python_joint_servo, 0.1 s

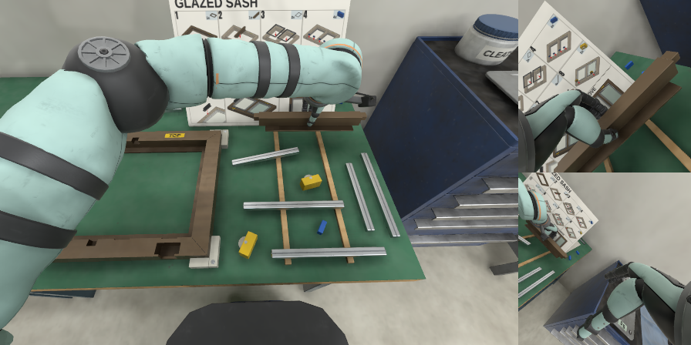R joints 159 11 97 113 37 109 54, 370 -421 346, -1 0 -100, 100 0 -1, 81, tips 13 -10 103, 18 89 104, 3 89 105. L joints 115 11 -89 64 93 -85 107, 589 -144 75, 1 1 -100, -100 2 -1, 18, tips 12 -23 104, 18 -54 105, 4 -55 105. Torso joints 177. Base. Camera 188 -7 430, 56 -2 -83, -3 -100 0
right.servo_j([2.778, 0.196, 1.685, 1.973, 0.639, 1.902, 0.943])
right.gripper.move(0.081)
right.move_thumb(0.013, -0.010, 0.103)
right.move_index(0.018, 0.089, 0.104)
right.move_middle(0.003, 0.089, 0.105)
left.servo_j([2.007, 0.195, -1.554, 1.119, 1.623, -1.478, 1.874])
left.gripper.move(0.018)
left.move_thumb(0.012, -0.023, 0.104)
left.move_index(0.018, -0.054, 0.105)
left.move_middle(0.004, -0.055, 0.105)
torso.move(0.177)
base.move(0.000, 0.000, 0.000)

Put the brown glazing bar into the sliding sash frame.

right.servo_j([2.798, 0.172, 1.674, 1.994, 0.622, 1.905, 0.941])
left.servo_j([2.016, 0.227, -1.556, 1.177, 1.621, -1.485, 1.908])
left.gripper.move(0.003)
left.move_thumb(0.016, -0.048, 0.095)
left.move_index(0.016, -0.037, 0.099)
left.move_middle(0.003, -0.046, 0.102)
base.move(-0.021, 0.020, 0.001)
